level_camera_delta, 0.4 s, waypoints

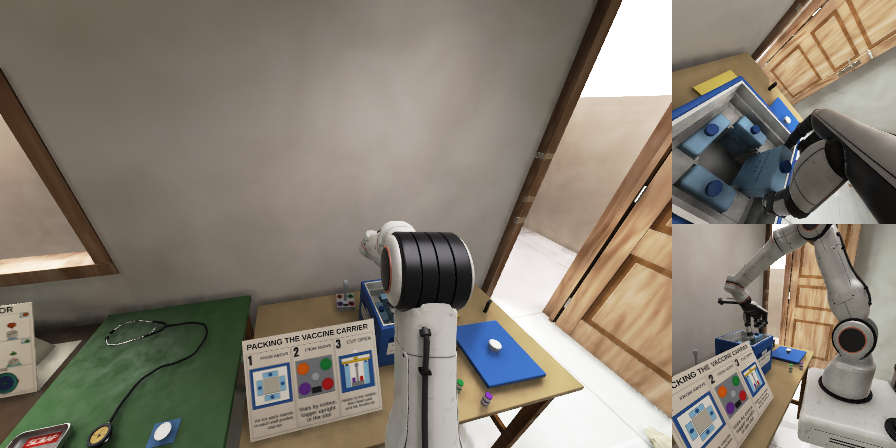R 262 650 580, 5 97 -25, 98 1 20, 57, tips 21 13 177, 21 118 178, 9 64 89, -14 61 79, -32 59 72. Base. Camera 900, 0 47 88, 100 0 0

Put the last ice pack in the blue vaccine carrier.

R500565499500500500485t500524498i502476497m500500500r500500500l500500500 B500500500
